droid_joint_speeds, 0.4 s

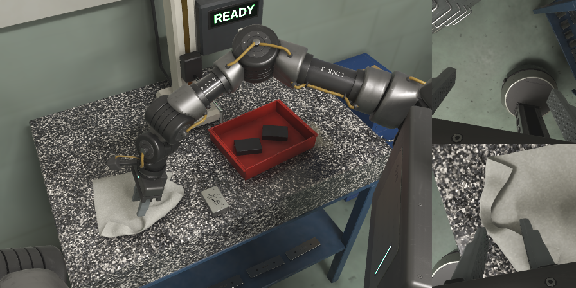R joints 101 8 -119 73 -49 8 -59, 667 -52 83, 27 21 -94, 64 -77 1, 38. L joints 132 35 -135 85 -75 35 131, 564 388 266, 0 0 -100, 0 -100 0, 110. Torso joints 766. Camera 273 468 940, 23 -65 -72, -95 -32 -1

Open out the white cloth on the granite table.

[0.13, 0.49, -0.13, 0.17, 0.13, 0.28, -0.70, 0.61, 0.00, 0.01, 0.00, 0.00, 0.00, 0.00, -0.01, 0.00, 0.000]
